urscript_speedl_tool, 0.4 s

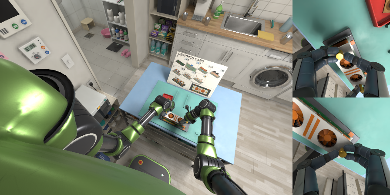R 298 873 319, 0 100 1, 97 0 26, 10, tips 0 -14 129, 12 14 131, -12 13 131. L 156 872 399, 0 100 0, 87 0 49, 10, tips 0 13 129, 12 -14 131, -12 -13 131. Base. Camera 948, 0 85 53, 100 0 0

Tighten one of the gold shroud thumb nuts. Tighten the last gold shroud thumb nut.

speedl(in_tool([0.006, 0.004, 0.001, -0.01, -0.01, 1.91]), a=5) # right
rq_move(255) # right
set_thumb([0.000, 0.018, -0.012]) # right
set_index([0.000, -0.011, -0.008]) # right
set_middle([0.000, -0.012, -0.009]) # right
speedl(in_tool([-0.006, -0.003, 0.000, 0.00, -0.01, 1.91]), a=5) # left
rq_move(255) # left
set_thumb([0.000, -0.020, -0.014]) # left
set_index([0.000, 0.012, -0.009]) # left
set_middle([0.000, 0.010, -0.006]) # left
set_base([0.000, 0.000, 0.000])
